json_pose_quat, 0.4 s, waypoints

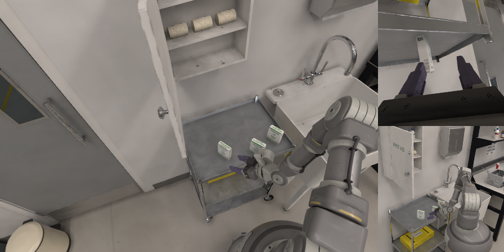R 286 -356 103, 83 -16 -53, 21 98 4, 60. Camera 188 97 997, 36 -50 -79, -88 -45 -12
{"arm": {"position": [0.286, -0.356, 0.103], "rotation": [0.483, 0.104, 0.869, -0.034], "gripper": 0.060}}

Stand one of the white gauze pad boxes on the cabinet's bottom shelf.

{"arm": {"position": [0.277, -0.389, 0.099], "rotation": [0.518, 0.115, 0.845, -0.070]}}
